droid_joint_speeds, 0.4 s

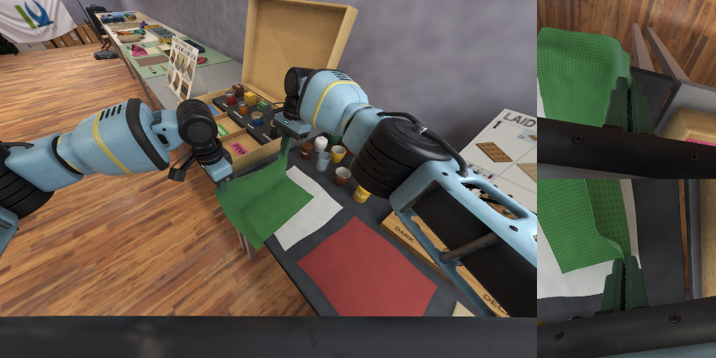R joints 113 -6 -79 20 90 -94 -104, 653 -52 931, -13 16 -98, 78 63 0, 2. L joints 108 34 -84 101 84 -91 -164, 504 132 922, 3 -4 -100, 78 63 0, 2. Torso joints 416. Base. Head 0 49. Camera 187 0 1320, 66 0 -75, 0 -100 0

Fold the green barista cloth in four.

[-0.14, 0.62, 0.04, 1.23, -0.04, 0.18, 0.56, 1.00, 0.02, -0.08, -0.07, 0.20, -0.18, -0.04, 0.29, 0.99, 0.000, 0.000, 0.000, 0.000, 0.00, 0.00]
